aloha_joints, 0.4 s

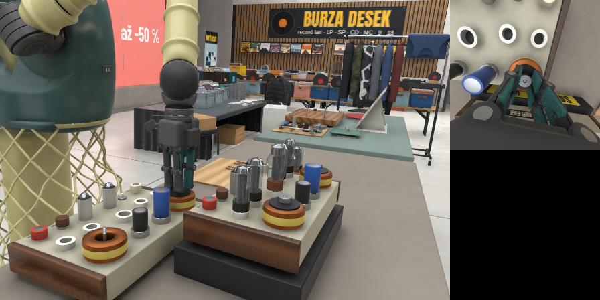R joints 125 -12 -31 114 64 -36 129, 641 -402 129, 0 0 -100, 32 95 0, 21. Torso joints 722. Base. Camera 941 -1129 409, -25 94 -25, 96 27 4
[2.186, -0.201, -0.549, 1.988, 1.116, -0.622, 2.252, 0.19, 0.722, 0.000, 0.000, 0.000]

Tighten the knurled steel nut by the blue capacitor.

[2.188, -0.199, -0.547, 1.988, 1.113, -0.621, 2.246, 0.33, 0.722, 0.000, 0.000, 0.000]
